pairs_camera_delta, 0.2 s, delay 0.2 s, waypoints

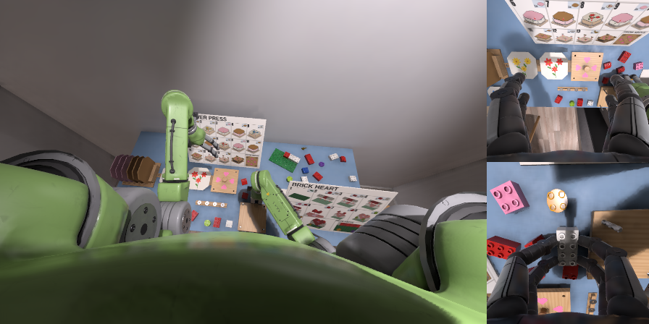R 69 177 862, -1 41 91, -10 90 -41, 27, tips 19 -21 146, 18 21 147, -18 20 146, -18 -22 146. L -185 -51 682, 0 42 91, 99 10 -4, 126, tips 18 74 147, 18 -74 147, -18 -74 147, -18 74 147. Base. Camera 1672, 0 -42 -91

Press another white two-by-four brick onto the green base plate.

R: position x=+6 y=-27 z=-26 rotation rx=-0.5 ry=-0.2 rz=-0.5 grip=-14 thumb thumb_x=+0 thumb_y=+9 thumb_z=-3 index index_x=+0 index_y=-13 index_z=-4 middle middle_x=+0 middle_y=-12 middle_z=-4 ring ring_x=+0 ring_y=+11 ring_z=-4 | L: position x=+0 y=+0 z=+0 rotation rx=+0.1 ry=+0.0 rz=+0.0 | base forward=+0 left=+0 turn_left=+0.0
